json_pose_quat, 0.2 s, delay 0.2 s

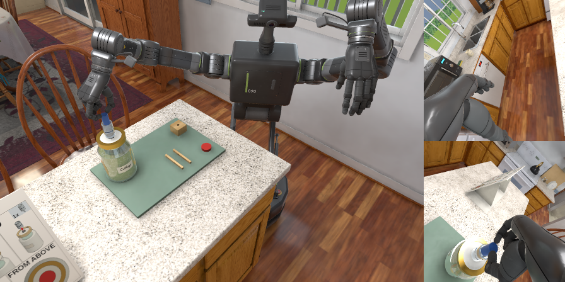R 574 -506 272, -2 3 -100, 90 -44 -4, 8, tips 17 30 107, 18 62 108, 6 45 63, -10 42 56, -22 41 51. L 543 188 377, 0 0 -100, -100 0 0, 96, tips 15 12 123, 21 -106 124, 4 -106 125, -13 -107 122, -28 -104 102. Base. Camera 1244 -86 832, -73 -9 -68, -12 99 0
{"right": {"position": [0.574, -0.506, 0.272], "rotation": [0.020, -0.848, -0.530, 0.001], "gripper": 0.008, "thumb": [0.017, 0.030, 0.107], "index": [0.018, 0.062, 0.108], "middle": [0.006, 0.045, 0.063], "ring": [-0.010, 0.042, 0.056], "little": [-0.022, 0.041, 0.051]}, "left": {"position": [0.543, 0.188, 0.377], "rotation": [0.000, 0.707, -0.707, -0.001], "gripper": 0.096, "thumb": [0.015, 0.012, 0.123], "index": [0.021, -0.106, 0.124], "middle": [0.004, -0.106, 0.125], "ring": [-0.013, -0.107, 0.122], "little": [-0.028, -0.104, 0.102]}, "base": [0.000, 0.000, 0.000]}

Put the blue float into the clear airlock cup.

{"right": {"position": [0.574, -0.506, 0.250], "gripper": 0.000, "thumb": [0.018, 0.035, 0.104], "index": [0.019, 0.056, 0.106], "ring": [-0.011, 0.042, 0.056], "little": [-0.021, 0.041, 0.051]}, "left": {"position": [0.542, 0.188, 0.377], "rotation": [0.001, 0.707, -0.707, -0.001]}}
